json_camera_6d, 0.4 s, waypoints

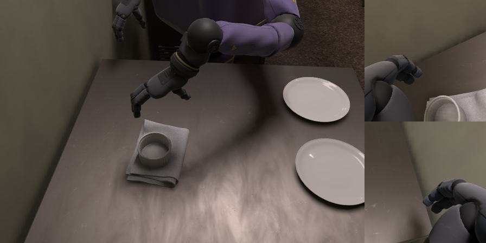R -175 -312 1044, 4 66 75, -76 50 -41, 83, tips 17 -11 104, 26 92 107, 7 92 107. L -49 -40 730, 2 65 76, 93 -28 22, 83, tips 17 24 96, 26 -105 99, 7 -105 99. Camera 1596, -3 -66 -75
{"right": {"position": [-0.175, -0.312, 1.044], "rotation": [0.647, 0.553, -0.525, -0.761, 0.505, -0.407], "gripper": 0.083, "thumb": [0.017, -0.011, 0.104], "index": [0.026, 0.092, 0.107], "middle": [0.007, 0.092, 0.107]}, "left": {"position": [-0.049, -0.040, 0.730], "rotation": [-0.359, -0.704, 0.613, 0.933, -0.285, 0.219], "gripper": 0.083, "thumb": [0.017, 0.024, 0.096], "index": [0.026, -0.105, 0.099], "middle": [0.007, -0.105, 0.099]}}

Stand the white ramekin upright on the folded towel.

{"done": true}
